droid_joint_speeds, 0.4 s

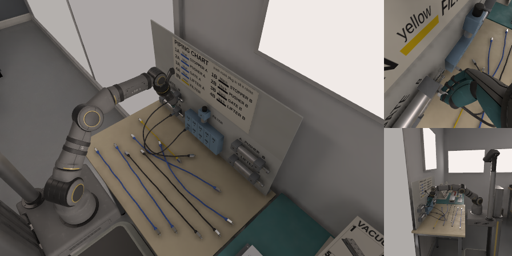R joints -34 47 -39 56 28 66 102, 641 153 199, 36 61 -70, 6 -77 -64, 5, tips 12 33 103, 19 49 105, 2 52 105. Torso joints 569. Base. Camera 107 -616 1058, 43 49 -75, 76 -65 1

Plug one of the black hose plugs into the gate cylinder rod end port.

[0.06, 0.07, 0.02, -0.13, 0.02, 0.05, 0.01, 1.00, 0.000, 0.000, 0.000, 0.000, 0.000, 0.000, 0.000, 0.000, 0.000, 0.000, 0.000, 0.000, 0.000]
